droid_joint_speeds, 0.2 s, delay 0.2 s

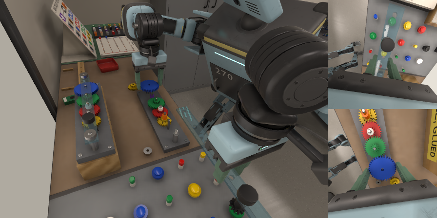R joints 133 40 -84 113 103 -99 2, 455 -157 100, 1 0 -100, 96 -29 1, 74. L joints 151 38 -104 81 -69 97 115, 570 255 172, 0 0 -100, 96 -30 0, 29. Torso joints 330. Base. Camera 771 291 458, -50 -56 -66, -77 63 5

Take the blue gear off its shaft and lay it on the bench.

[-0.04, 0.17, -0.12, -0.42, -0.17, 0.03, -0.62, 0.43, 0.01, 0.00, 0.00, -0.01, 0.00, 0.01, 0.00, 0.84, -0.004, 0.000, 0.000, 0.00]
